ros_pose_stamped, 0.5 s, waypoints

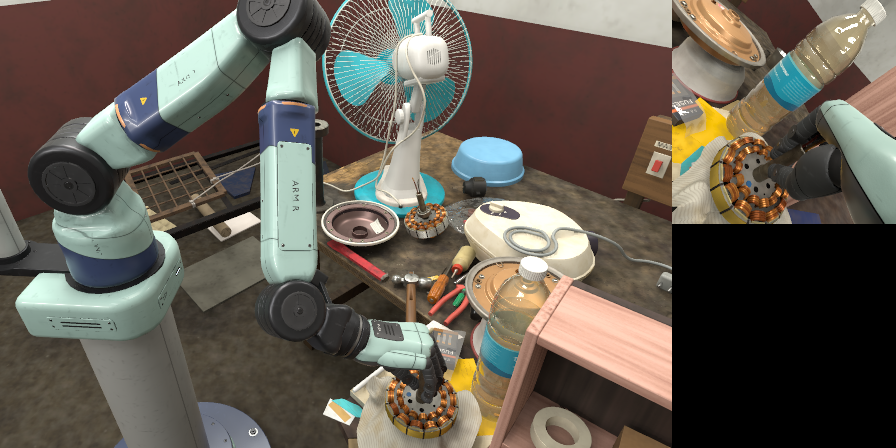R 543 -182 125, 37 -5 -93, 92 19 35, 3, tips 17 38 124, 22 57 127, 4 54 127, -13 47 122, -27 49 110. Camera 455 -632 703, -6 82 -57, 100 7 -1
pose: {position: {x: 0.5427, y: -0.1821, z: 0.1250}, orientation: {x: 0.630, y: 0.753, z: 0.100, w: 0.160}}
gripper: {position: 0.0026}
thumb: {thumb_x: 0.0168, thumb_y: 0.0377, thumb_z: 0.1242}
index: {index_x: 0.0217, index_y: 0.0569, index_z: 0.1273}
middle: {middle_x: 0.0038, middle_y: 0.0537, middle_z: 0.1273}
ring: {ring_x: -0.0127, ring_y: 0.0468, ring_z: 0.1221}
little: {little_x: -0.0271, little_y: 0.0488, little_z: 0.1096}

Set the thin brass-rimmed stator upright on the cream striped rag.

pose: {position: {x: 0.5424, y: -0.1808, z: 0.1275}, orientation: {x: 0.630, y: 0.753, z: 0.099, w: 0.160}}
gripper: {position: 0.0000}
thumb: {thumb_x: 0.0192, thumb_y: 0.0676, thumb_z: 0.1103}
index: {index_x: 0.0194, index_y: 0.0342, index_z: 0.1180}
middle: {middle_x: 0.0049, middle_y: 0.0427, middle_z: 0.1216}
ring: {ring_x: -0.0127, ring_y: 0.0467, ring_z: 0.1221}
little: {little_x: -0.0270, little_y: 0.0488, little_z: 0.1096}
